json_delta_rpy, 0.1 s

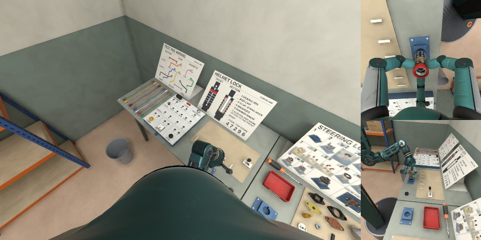R 318 -162 93, -1 0 -100, -17 99 0, 28, tips 0 -23 136, 19 11 135, -20 11 135. Base. Camera 102 -2 833, 57 -1 -82, -2 -100 0

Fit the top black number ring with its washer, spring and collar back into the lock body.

{"arm": {"position": {"x": 1.1, "y": -0.5, "z": -1.9}, "rotation": {"roll": -1.4, "pitch": 1.6, "yaw": 0.2}, "grip": 0.09}}
